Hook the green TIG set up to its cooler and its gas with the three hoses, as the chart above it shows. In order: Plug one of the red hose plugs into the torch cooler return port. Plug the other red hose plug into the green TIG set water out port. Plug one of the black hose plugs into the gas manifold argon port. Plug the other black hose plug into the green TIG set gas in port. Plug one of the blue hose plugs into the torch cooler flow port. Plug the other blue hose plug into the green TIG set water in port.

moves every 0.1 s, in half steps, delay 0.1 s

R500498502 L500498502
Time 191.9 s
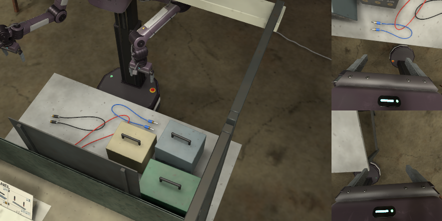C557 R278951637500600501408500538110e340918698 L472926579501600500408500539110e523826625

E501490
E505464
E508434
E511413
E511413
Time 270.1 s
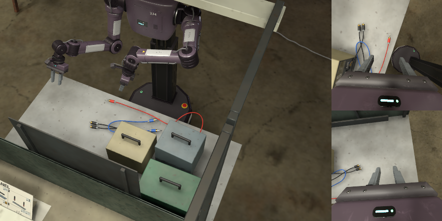C557 R349941582478587455410499543035e426938652 L440952584469595507521500598060e531862563

L471578514500508506485
L469578515500510506500
L469578515502510506494e467548509
L473580514502506506500
L476580510499502504500
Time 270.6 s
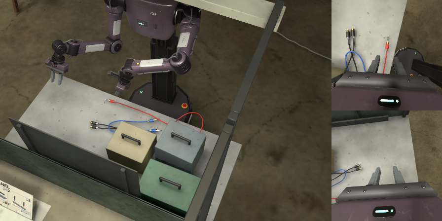C557 R349941582478587455410499543035e427937653 L431974588465593511529500596039e521876565

L476580510
L475574508498500501497e459544522
L482556508
L487536506
L497518503
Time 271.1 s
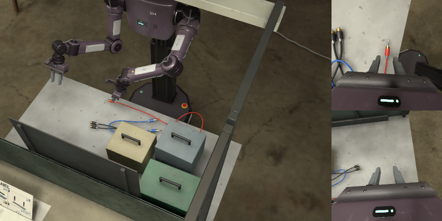C557 R349941582478587455410499543035e426937653 L425992590465593510529501596036e513887570

L503504501
hold
hold
hold
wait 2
L502498499
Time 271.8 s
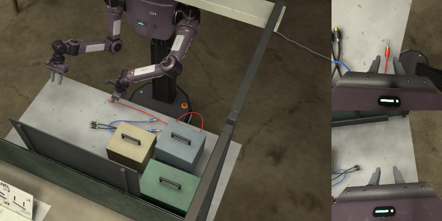C557 R349941582478587455410499543035e426937653 L425993590465593510529501596036e512887570

hold
hold
hold
L494520506
L485540512
L480548515503500501500
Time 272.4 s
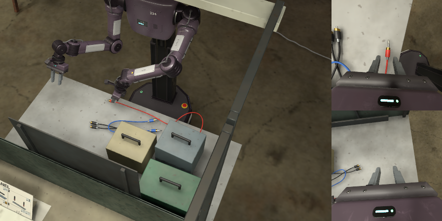C557 R349941582478587455410499543035e426937653 L424996591465593510529501596036e510891572

L483542512
L492526509
hold
L504498499
hold
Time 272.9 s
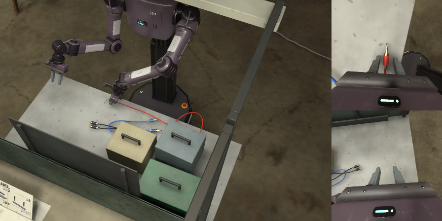C557 R349941582478587455410499543035e426937653 L420999593464593511529500596036e507895576

hold
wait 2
L504500499
L504502499
L504502499
L503502501
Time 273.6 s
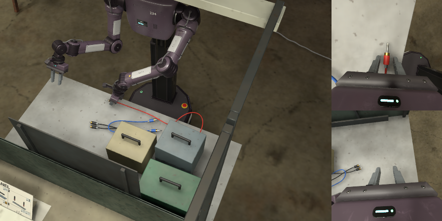C557 R349941582478587455410499543035e426937653 L420999592464593511529500596036e507895576

hold
L503502501
L503502501
L503498501
hold
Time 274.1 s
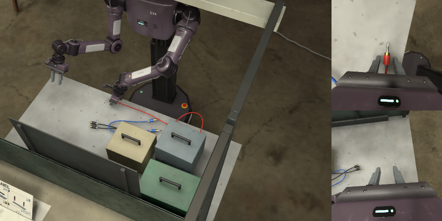C557 R349941582478587455410499543035e426937653 L420999592464593511529500596036e507896576

hold
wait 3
L503498501500500500464
hold
hold
hold
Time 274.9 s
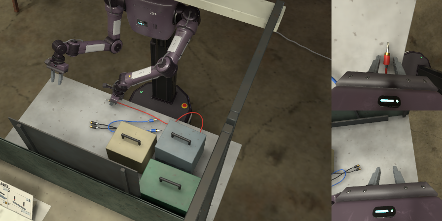C557 R349941582478587455410499543035e426937653 L420999592465593511529500596034e507896576

hold
hold
hold
hold
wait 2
L504476501
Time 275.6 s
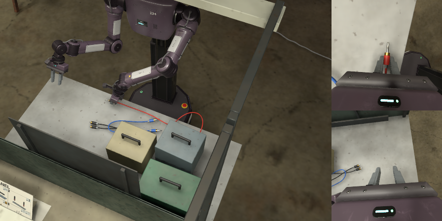C557 R349941582478587455410499543035e426937653 L420999592465593511529500596017e507896576

L507452502
L508432497
L508422499500498500500
L509420497500492500500e516454478
L514424497500486500500
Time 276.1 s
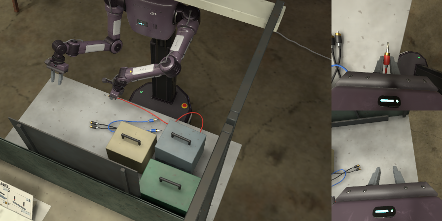C557 R349941582478587455410499543035e426937653 L422987591464593510526500597017e512886570

L528422495499480498500
L545422489499478498500
L557424482500476500500
L565430480499476498500e562460479
L573436477499476498500
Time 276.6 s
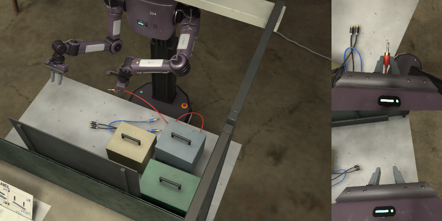C557 R349941582478587455410499543035e426937653 L434966587464593501505501600017e526875564

L574442475499476498500
L573452473499474498500
L572460471501474497500e567474498
L572464469501474497500
L570466470500472500500
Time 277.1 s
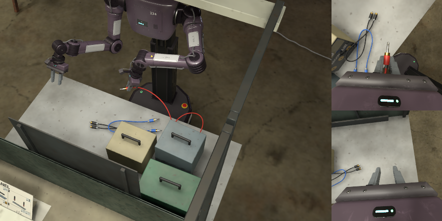C557 R349941582478587455410499543035e426937653 L454953579466594493481501598017e546868562

L570470470500472500500
L571474472500472500500e563480512
L572474471500470500500
L574476470501470497500
L576478470501472497500
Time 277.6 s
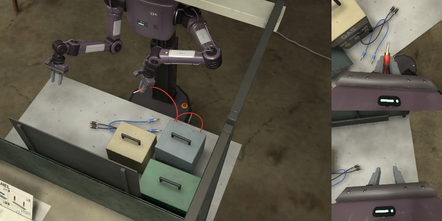C557 R349941582478587455410499543035e426938652 L473945571469594484454500589017e566864567

L581480470499472498500
L585482471500470500500
L586484468500470500500e575494546
L584484467500472500500
L582484468499472498500
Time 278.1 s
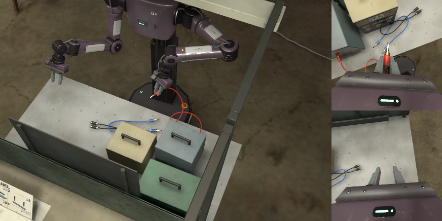C557 R349941582478587455410499543035e426937653 L497941562474594476432500573017e587863579

L584488467501470497500
L585490465502470499500
L588492466500470500500
L588494468499472498500
L572496475499478498500
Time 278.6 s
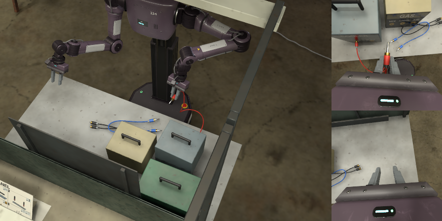C557 R349941582478587455410499543035e426937652 L521938552483594471414500551017e602865596

L549496483499484498500
L523498492
L504498499500498500500
hold
hold
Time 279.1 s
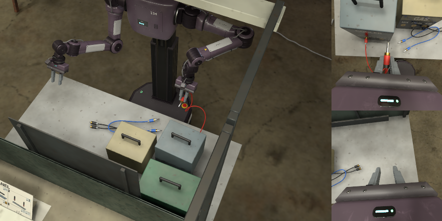C557 R349941582478587455410499543035e426937652 L527938550485594470411500545017e605866601

hold
hold
hold
L498498505
hold
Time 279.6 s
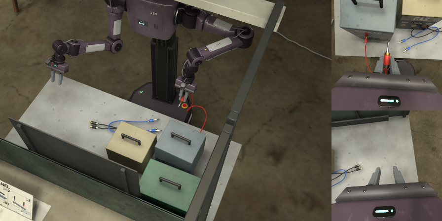C557 R349941582478587455410499543035e426937653 L527938550485594470411500545017e605866601

L499498503
hold
hold
hold
B500503500
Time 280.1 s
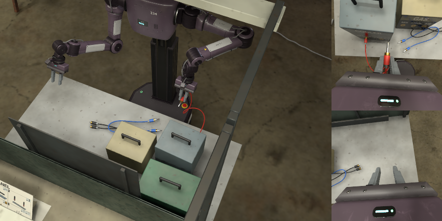C557 R349941582478587455410499543035e426937653 L527938550485594470411500545017e605866601

B500511500
B500522500
B500532500
B500542500
B500549500
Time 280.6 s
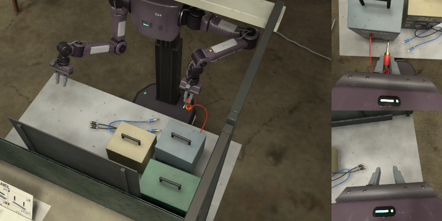C557 R361941577478587455410499543035e439937648 L539938545485594469411501545017e618866596

B500553500
B500554500
B500554499
B500550499
B500544500
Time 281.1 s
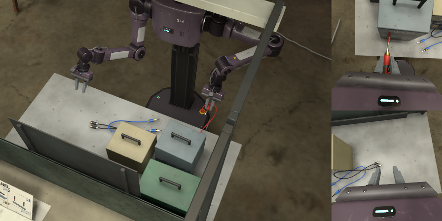C557 R390941567478587456410499543035e466937637 L567938534485594470411500545017e645866585

B500537500
B500527500
B500516500
B501507500
B508508499
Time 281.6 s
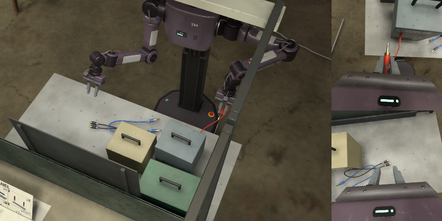C557 R402941562478587456410499543035e478937632 L579938529485594470411500545017e657866579

B518517499
B527529499
B534537498
B538540498
B537539498
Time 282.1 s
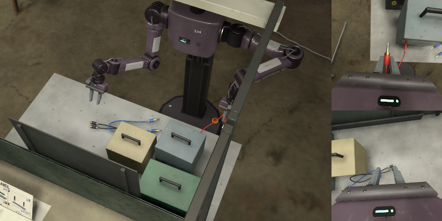C557 R410941542477587456410499544035e487937613 L587939509485594470411500546017e665866559

B532534498
B523525498
B513514499
hold
hold
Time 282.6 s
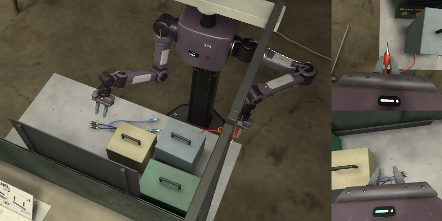C557 R416941529477587456410499544035e494937598 L593938494484594470411500546017e672866544

hold
hold
hold
hold
hold
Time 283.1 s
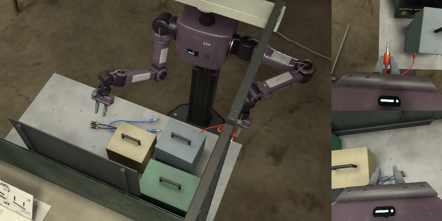C557 R416941529477587456410499544035e494937599 L593938495485594470411500546017e672866545

hold
hold
hold
hold
hold
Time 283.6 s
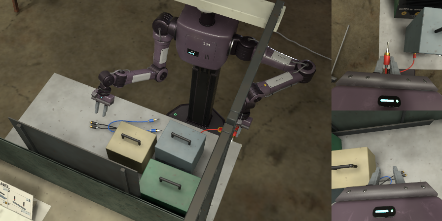C557 R416941530477587456410499544035e494937599 L593938495485594470411500546017e672866545

hold
hold
hold
hold
hold
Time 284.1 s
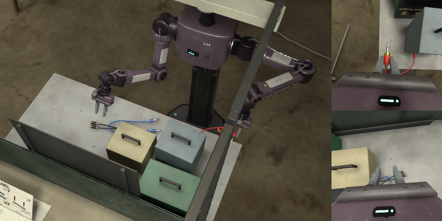C557 R416941530477587456410499544035e494937599 L593938495485594470411500546017e672866545

hold
hold
hold
hold
hold
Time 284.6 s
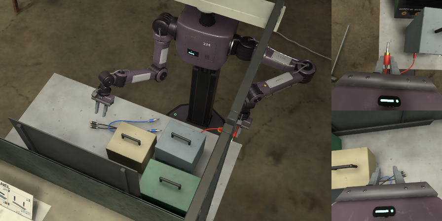C557 R416941529477587456410499544035e494937599 L593938495485594470411500546017e672866545

hold
hold
hold
hold
hold
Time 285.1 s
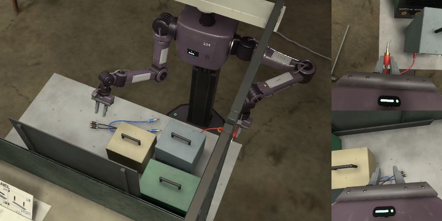C557 R416941530477587456410499544035e494937599 L593938495485594470411500546017e672866545

hold
hold
hold
hold
hold
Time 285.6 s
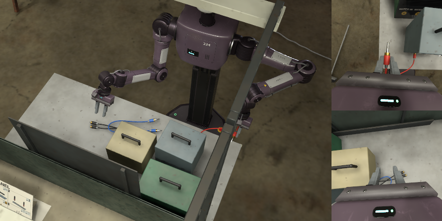C557 R416941530477587456410499544035e494937599 L593938495485594470411500546017e672866545

hold
hold
hold
hold
hold
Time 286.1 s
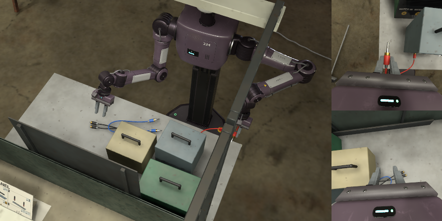C557 R416941530477587456410499544035e494937599 L593938495485594470411500546017e672866545

hold
R500498500
R501492496499498503500
R500484487500496506500
R501474478500492511500
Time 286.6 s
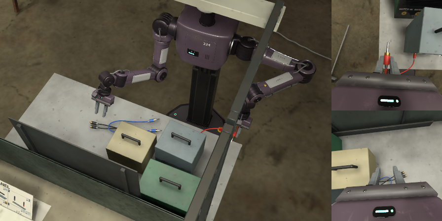C557 R416939528476586455410497543035e493937599 L593938495485594470411500546017e672866545

R504464469498488513500
R508456457498486518500
R512446449497484522500
R517438441496480525500
R526432436496476529500
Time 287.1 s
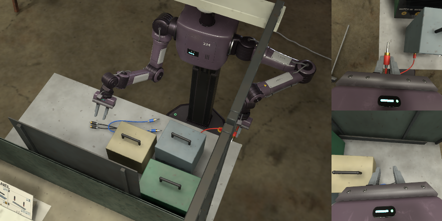C557 R419927515467580450406481529035e487935597 L593938495485594470411500546017e672866545

R535428430496474531500
R544424427497472533500
R554424425496470537500
R567430427498466541500
R578436428498464541500
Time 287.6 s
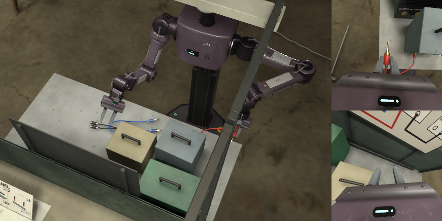C557 R433907494458566438414449505035e476930594 L593938495485594470411500546017e672866545

R588444430500462542500
R600454435500460542500e454468485
R612466439498458543500
R620478444497456539500
R632486447497454533500e466462476
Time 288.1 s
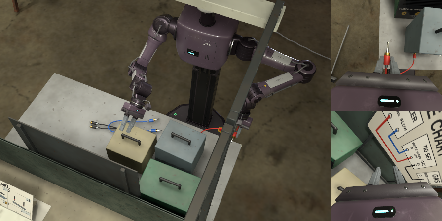C557 R462896476461548422445420478035e464921590 L593938495485594470411500546017e672866545

R644494451496452529500
R657502457493448522500e471450468
R669506467492444513500e471442461
R674512482496442506500e478436457
R678520498502442499500e487430452
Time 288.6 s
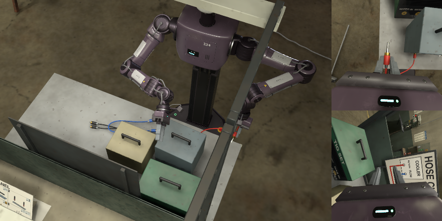C557 R505898465495539408476410463035e456907581 L593938495485594470411500546017e672866545

R673526515508442493500e493422450
R656536533517446490500e498418452
R631544547526452491500e503414454
R603552557536460494500e509412459
R571558562542470498500e511412464
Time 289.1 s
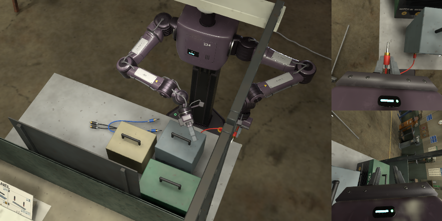C557 R544909474537554425492421439035e455884568 L593938495484594470411500546017e672866545

R541560566545478501500e513410470
R508562565549488506500e515414476
R482556564550498510500e519416483 Le499500496
R459548559549508512500e519416489
R441540555546514515500e521422493
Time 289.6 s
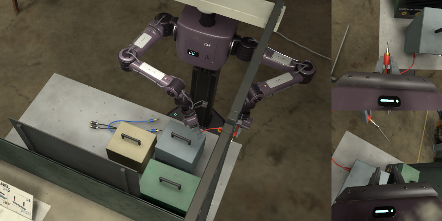C557 R544926490537583459501455411035e459861563 L593938495484594470411500546017e672866545

R428528549542520517500e520428497
R422516543538526518500e522432501
R420506539535528520500e524440502
R424496536529530517500e523444505
R427490533527532516500e521450505
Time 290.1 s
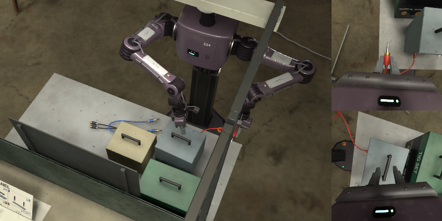C557 R524930501515597484482487403035e463843565 L593938495484594470411500546017e672866545

R434486530522530515500e521458505
R443484525517526513500e519464506
R450484522514524510500e517470505
R460484519512520509500
R469488515507516508500e513484502
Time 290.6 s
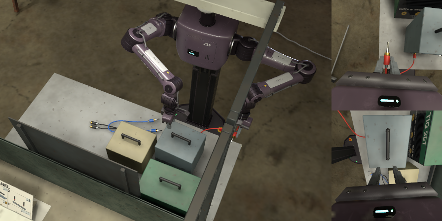C557 R509926507502600498459499409035e466834567 L593938495484594470411500546017e672866545

R481490511504510505500
R490494508503506503500
hold
hold
hold
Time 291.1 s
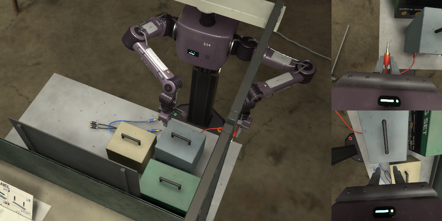C557 R506925508499600501454500411035e467832568 L593938495484594470411500546017e672866545

R513506493499500498504
R530514483
R543526476
R547534472
R546542475498498501500
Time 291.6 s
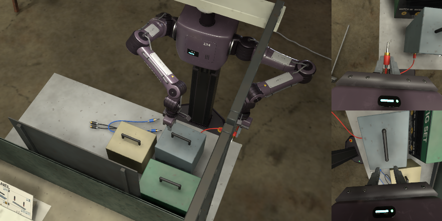C557 R515930502500600501454501411039e475836561 L593938495485594470411500546017e672866545

R539546480e544528469
R531546487
R523548492
R516556497
R510558499
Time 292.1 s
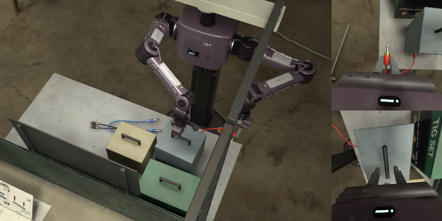C557 R523945498500600500454500411039e483845555 L593938495485594470411500546017e672866545

R504550499
R501536502
R499518504
hold
hold
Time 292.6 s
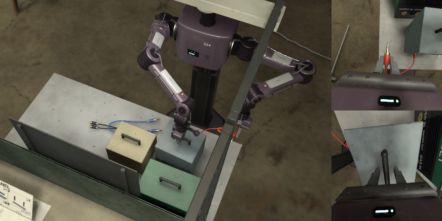C557 R524953497500600500454500411039e484850553 L593938495484594470411500546017e672866545

hold
R499498503500500500460
hold
hold
hold
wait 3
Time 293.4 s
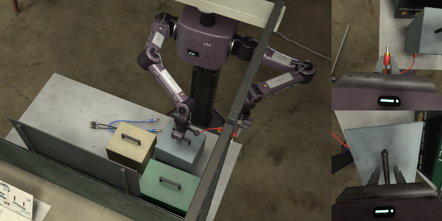C557 R524953497500600500454500411039e484850553 L593938495484594470411500546017e672866545

hold
hold
hold
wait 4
R499494503
R499490503
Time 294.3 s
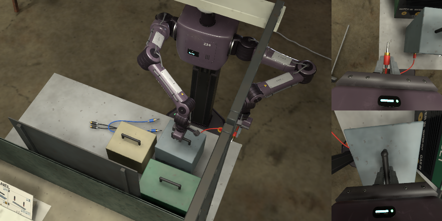C557 R524953497500600500454500411013e484850553 L593938495484594470411500546017e672866545

R499488503
R501486502
R501482502
R499478503
R499474503
